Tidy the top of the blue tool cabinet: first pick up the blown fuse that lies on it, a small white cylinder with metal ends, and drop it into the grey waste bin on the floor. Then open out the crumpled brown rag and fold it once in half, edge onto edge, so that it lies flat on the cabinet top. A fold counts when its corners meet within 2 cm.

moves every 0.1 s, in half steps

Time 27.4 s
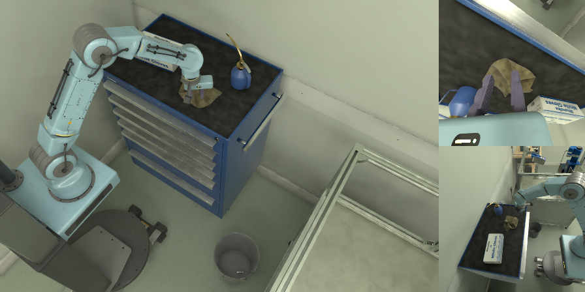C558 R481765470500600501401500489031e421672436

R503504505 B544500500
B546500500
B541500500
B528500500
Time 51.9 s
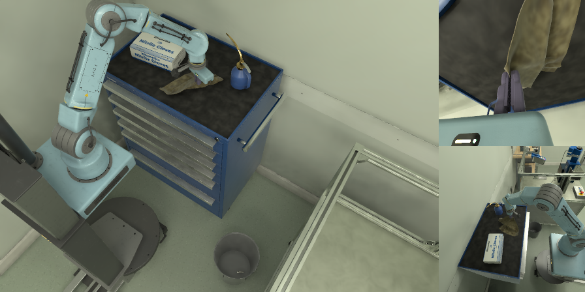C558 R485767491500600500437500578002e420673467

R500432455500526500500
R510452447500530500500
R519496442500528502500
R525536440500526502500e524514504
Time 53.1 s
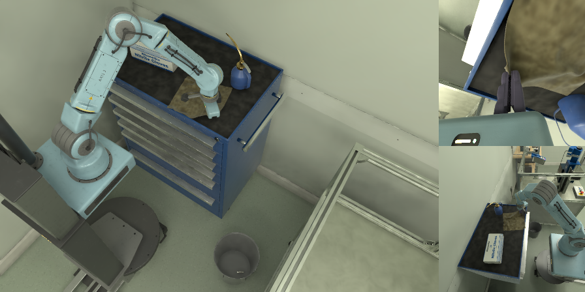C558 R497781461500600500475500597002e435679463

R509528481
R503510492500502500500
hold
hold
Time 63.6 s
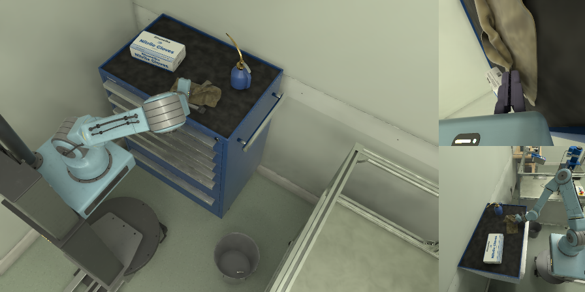C558 R476782490528553580484585449002e467694396

hold
hold
hold
hold
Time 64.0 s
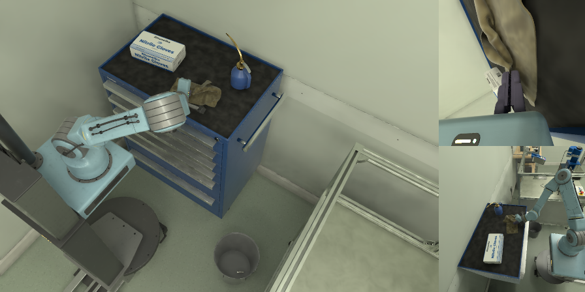C558 R476783490528553580484585449002e468694396

hold
hold
hold
R500500500500500500515
R500500500500500500514
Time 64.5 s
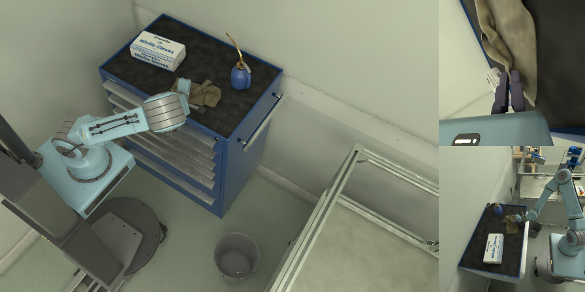C558 R476783490528553580484585449010e468694396

hold
hold
R500498498
R494484487
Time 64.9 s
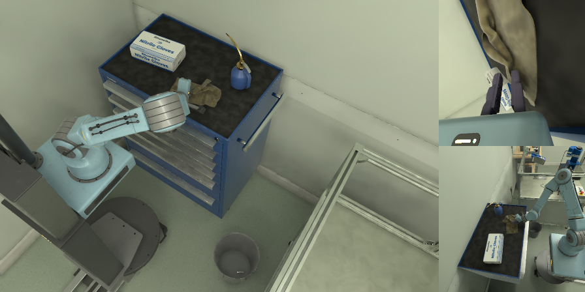C558 R476782490528553580484585449016e467694396

R488466475498500500500
R478458478489506506504e445432500
R469458490477514514503e419402542
R464464506470518517500e407396575
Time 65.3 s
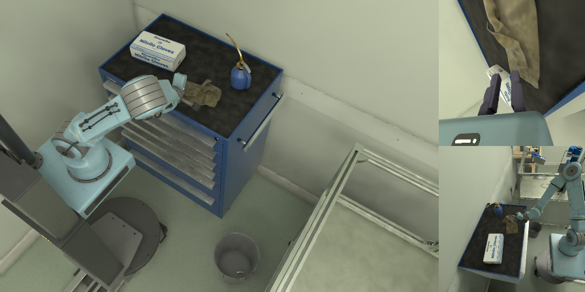C558 R471773486530564571475577441019e456680397

R465470514469518517500e403408588
R469474517469518517500e398420593
R473478515473516515500e406438582
R482484511482510509500e430462558
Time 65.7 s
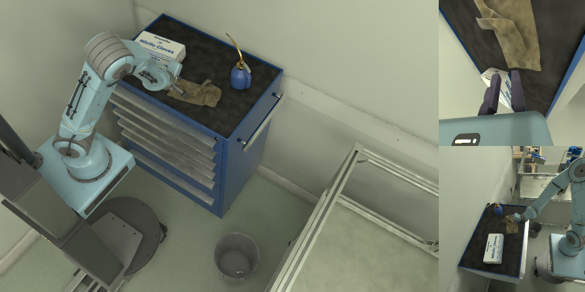C558 R464768489529580552459560431019e435663415

R491490504491506506505e454478538
R493492503493504505500e464484532
R491496504491504504500e463486534
R491496502491504504497
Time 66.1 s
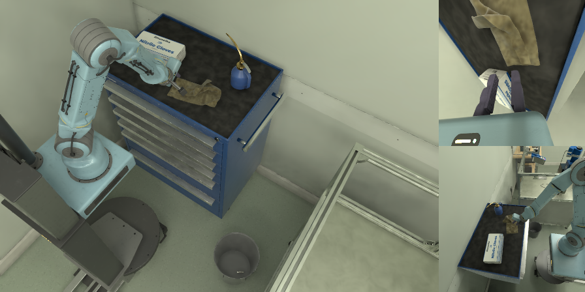C558 R462767490528584546455554429024e426659423

R491492504491504504500
R491492504491504504500
R491494504491504504500
R493492503493506503500
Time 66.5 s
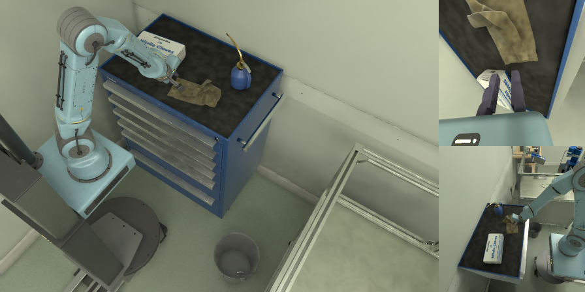C558 R461765491526588540451548427021e417656431

R491490504493506503500
R491494504493504505500
R493494505491504504500
R491492504491506504504
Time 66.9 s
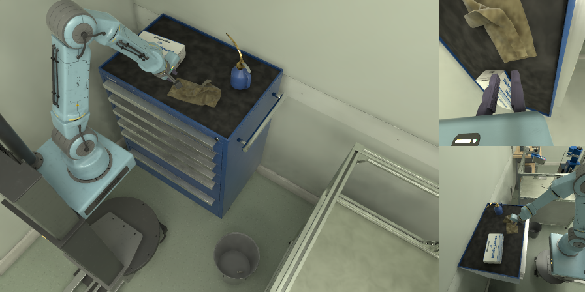C558 R459764492525591534447542427021e409656437

R484488507489506506500
R484486507484508509500
R484486507484510509497
R482486507484510507500
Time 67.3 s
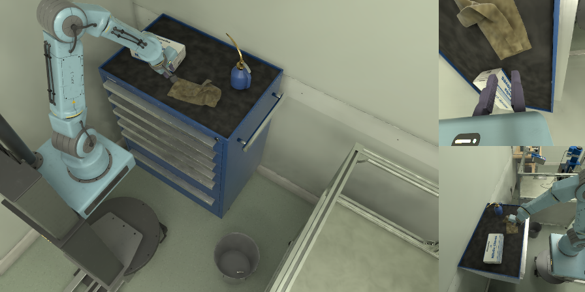C558 R455761493521595523440531427023e402655442

R482486507484508509500e488500512
R484486509484508509500e496502509
R477480512477514512500e493504517
R462468517466520518500
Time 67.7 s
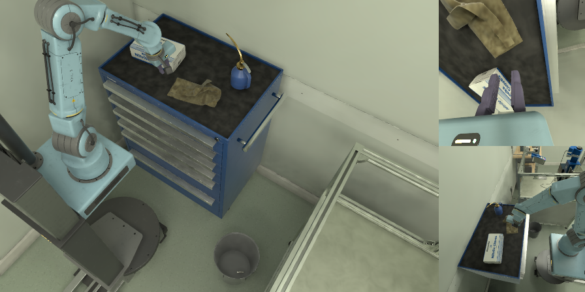C558 R450756495514599506431515429022e399656444

R458466519464520520500
R475478512477512512505
hold
hold
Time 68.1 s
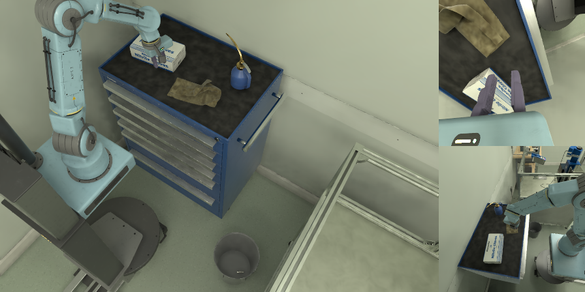C558 R446752497507599492425500433027e398657449

R500502500500500500497
hold
hold
R506502501
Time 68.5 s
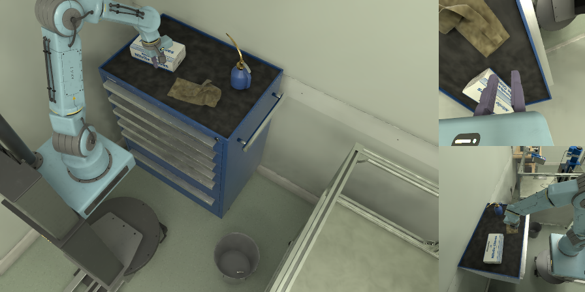C558 R446753497507599492425500433024e398657449

R536512505502492502500
R572520509505486507500
R590526510505484507500
R590524508505484505500
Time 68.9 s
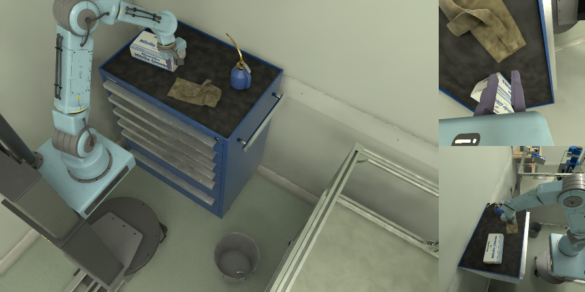C558 R461757499504600495432499426024e406661455

R588524510507482505500
R588528510507482505500
R588536510505486505500
R583540511504490503500
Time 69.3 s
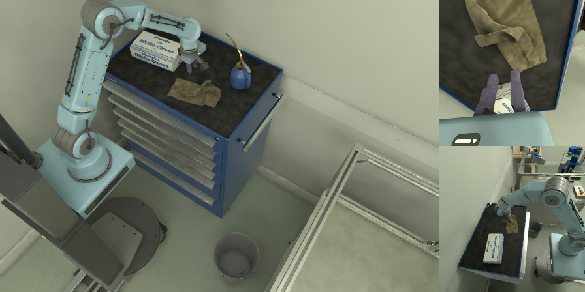C558 R480764502500600499441499419024e421669461

R579548510
R572550509e556552528
R542532506e531534520
R514510503
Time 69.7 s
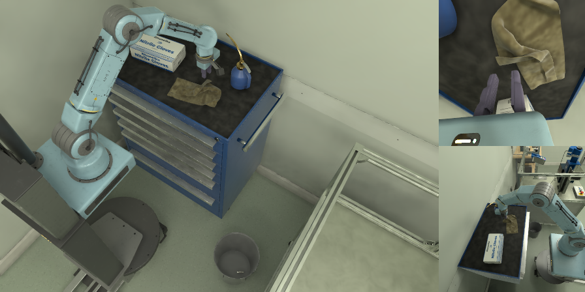C558 R492772503500600499442499418024e432679466

hold
hold
R500540500
R498574500
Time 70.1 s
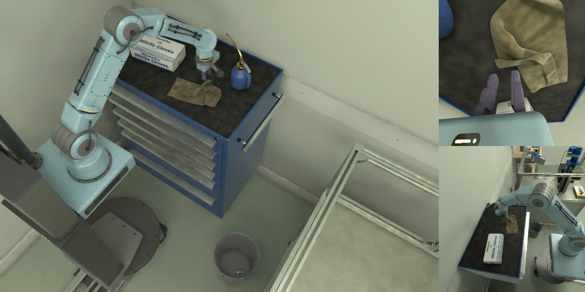C558 R492777503500600500442500418024e433680467

R498570500
R500544500
R500522498
R500512498
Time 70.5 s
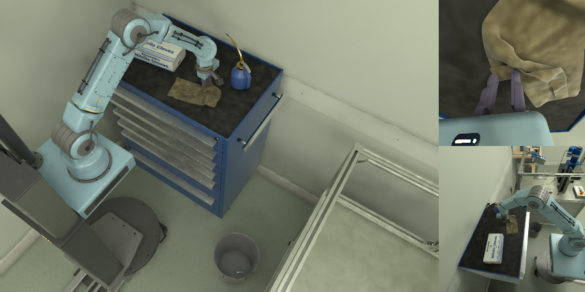C558 R492786503500600500442500418024e437685469

hold
R500502500
hold
hold
hold
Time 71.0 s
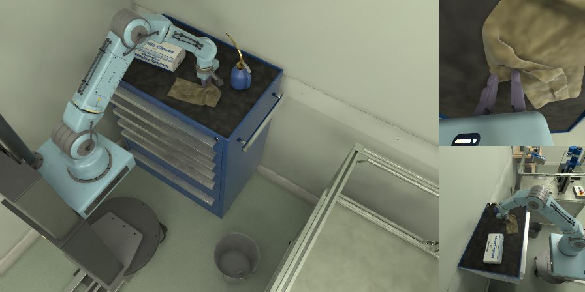C558 R492786503500600500442500418024e437685469

R505500497
R507502493
R507504495
R502504498
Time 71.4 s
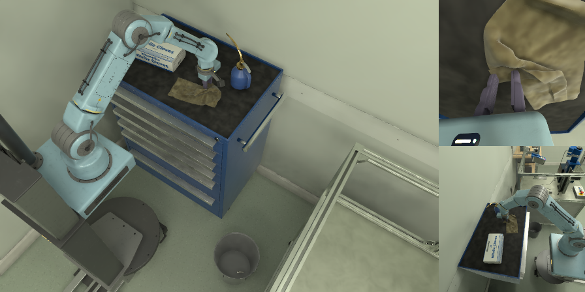C558 R493787502500600500442500418024e438686469

hold
R500502500500500500490
hold
hold
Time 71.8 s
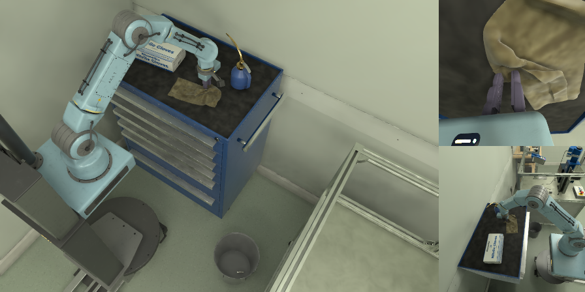C558 R493787502500600500442500418014e438686469

hold
R500502500500500500494
hold
hold
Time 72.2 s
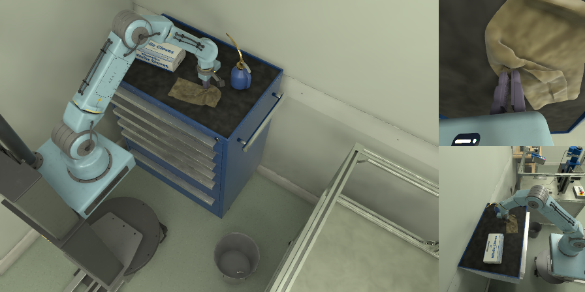C558 R493787502500600500442500418007e438686469

hold
R500502500500500500494
hold
hold
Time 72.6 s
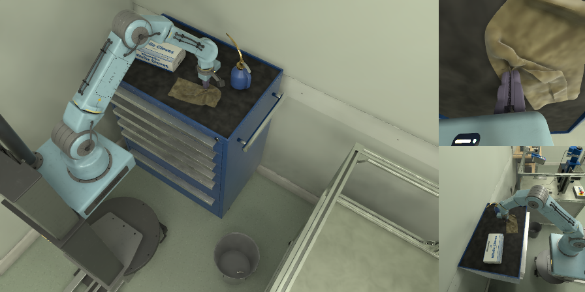C558 R493787502500600500442500418002e438686469

hold
R500480490502514502500
R502460480504528503500
R504460478506534501500
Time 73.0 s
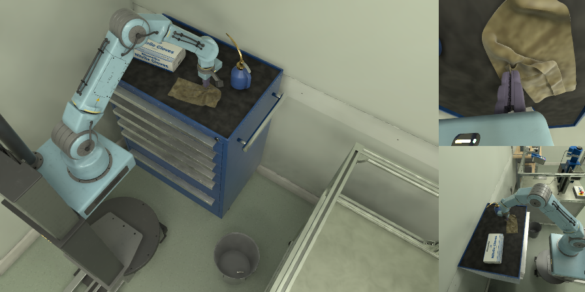C558 R493781499499600502432501427002e437683467

R503474482504534501500
R503482482504534503500e489488496
R504482480504534503500
R502486480504534503500
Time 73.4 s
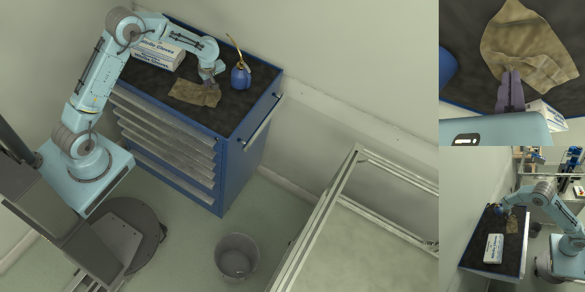C558 R494777495499600505415501447002e434680465

R504490478504534503500
R504494478504534503500
R504498480506534503500
R504500480503534505500
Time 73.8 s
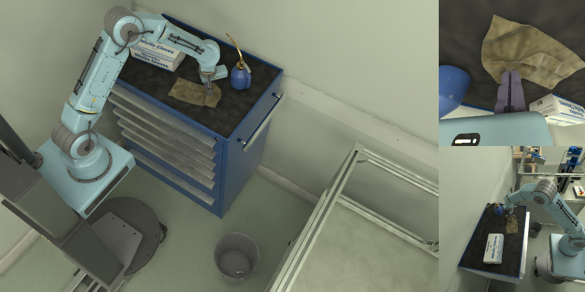C558 R495776491498600509405501470002e434678463

R504502478503534505500
R502506480503534505500
R502510480503534505500
R504512480504534503500
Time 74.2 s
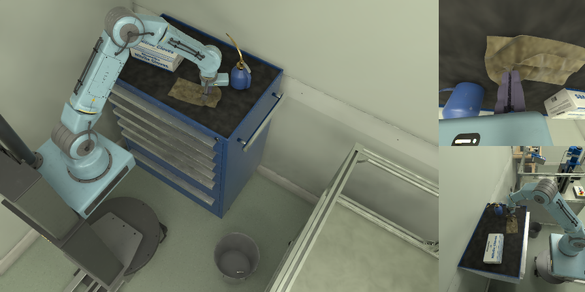C558 R495778486497599512400498496002e435678462

R504514480504532503500
R504518480505534505500e508506503
R504524478505534507500
R504528478503534507500
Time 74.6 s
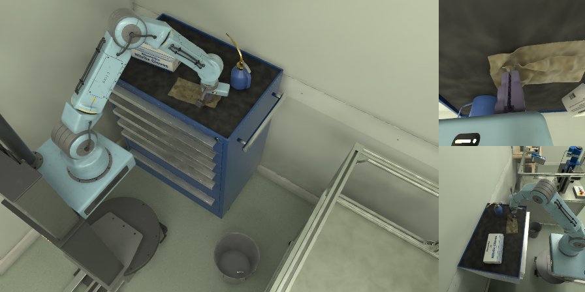C558 R496782482497599516402493521002e436679462

R504526480503532505500
R500516488502518502500
hold
hold
R502500500500500500500
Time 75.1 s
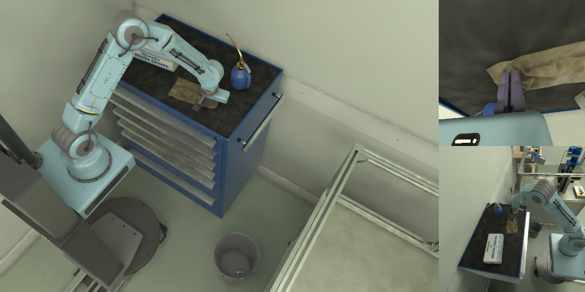C558 R496785480497599517406492532002e438680462

hold
R500500500
hold
hold
R500500500500500500518
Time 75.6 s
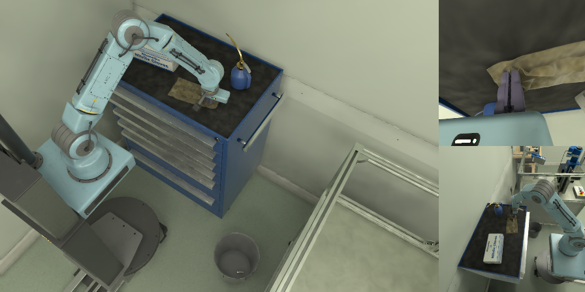C558 R497785480497598517406491532002e438680462

hold
hold
hold
hold
hold
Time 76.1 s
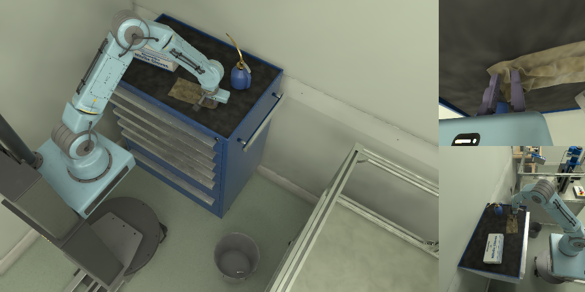C558 R497785480497598517406491532020e438680462

R500496500
R498470500
R492442497500502500500
R475430491493510503500
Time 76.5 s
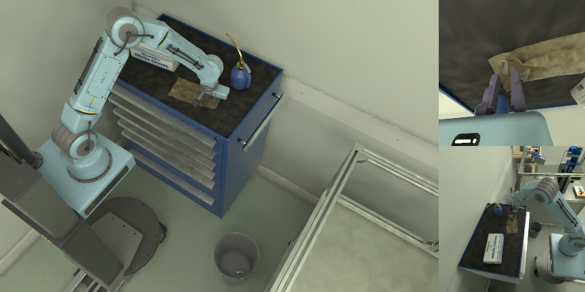C558 R495777479497599517406492533020e435677460

R458432486485518505505
R442434481480524507500
R433436476478528508500
R429436475476528508500e425468500
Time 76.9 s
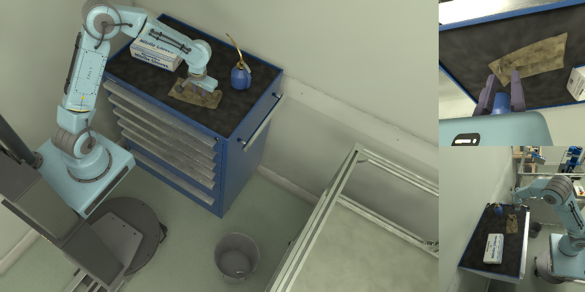C558 R483762474494600503414494551025e420668459

R429438477476528508500
R427438477476528510500
R433442476476526508500
R460464485485516505503
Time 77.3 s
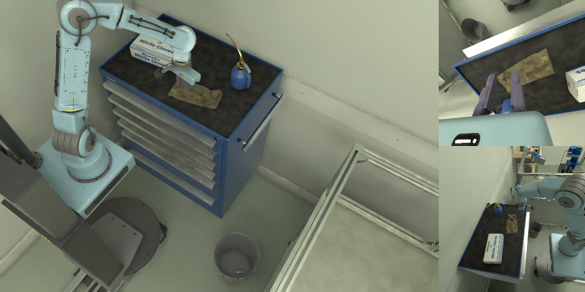C558 R469749470489599489426500568025e406661456

R485488495
R498502500498502502497
hold
hold
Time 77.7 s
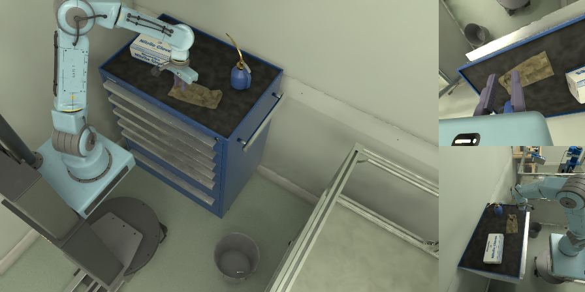C558 R468749469488598487427500569025e405661455

hold
R524530527505502497493
R543560553508506491486
R552572562506508489500
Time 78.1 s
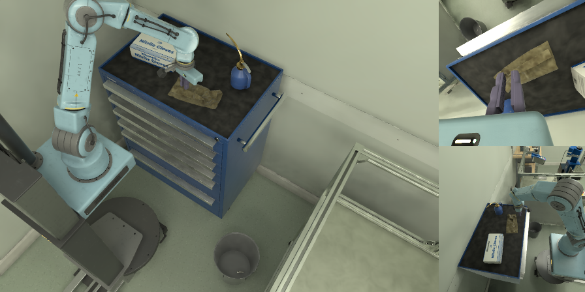C558 R474757477491599491429501571011e408665461

R550570560508508489496e537554564
R552570560508508489500
R552572560508506489495
R543578553508506489500
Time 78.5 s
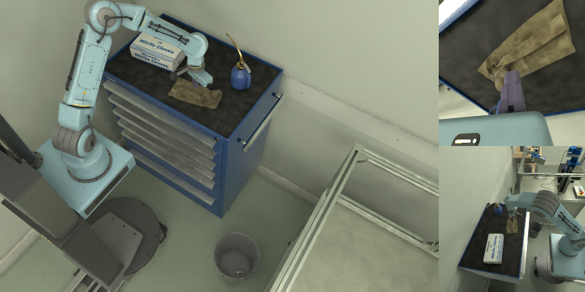C558 R484773489498600496433502574000e417677474

R533584541506506491500
R520574522
R507554507
R500528500
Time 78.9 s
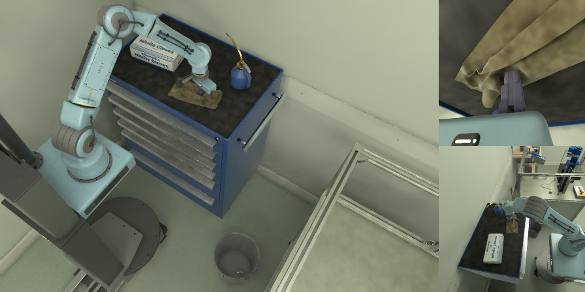C558 R488787493501600498435502576000e423687481

R498508500502500500524
R500500500
hold
hold
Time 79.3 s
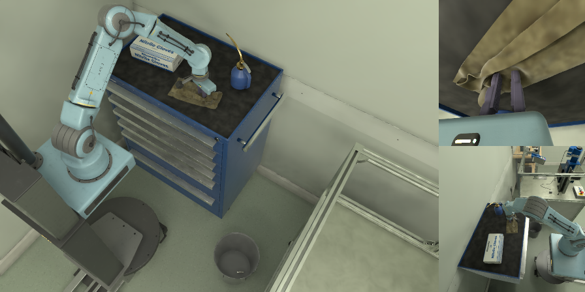C558 R488787493501600498435502576023e424687481

hold
hold
R500500500500500500524
hold
hold
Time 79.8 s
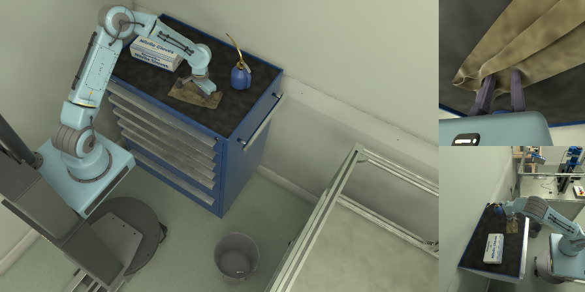C558 R488787493501600499435501576035e424687481

hold
hold
hold
R500502500500500500524
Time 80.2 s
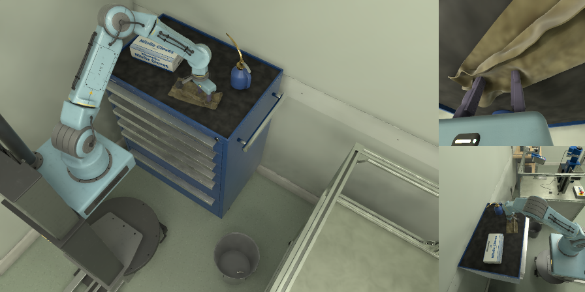C558 R488787493501600499435502576048e424687481

hold
hold
hold
hold
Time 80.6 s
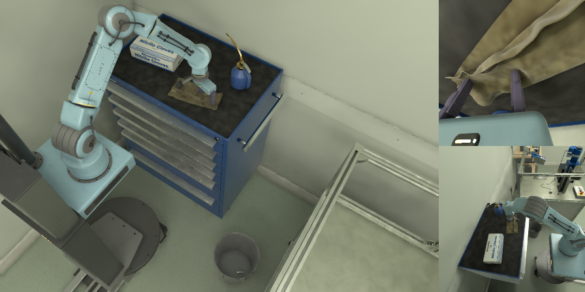C558 R488787493501600498435502576072e424687481

hold
hold
hold
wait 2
R494466499500504500497
